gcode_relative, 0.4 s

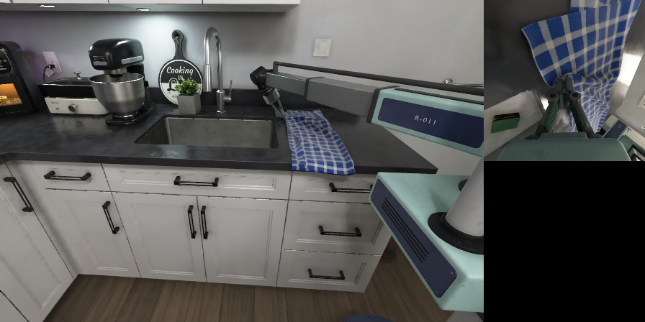R 837 383 938, -6 -57 -82, -9 -81 57, 2. Base. Camera -343 532 1314, 87 5 -50, 6 -100 1

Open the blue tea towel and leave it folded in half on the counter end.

G91 G1 X14.6 Y5.0 Z0.0 A0.1 B0.0 C1.7 S0.4
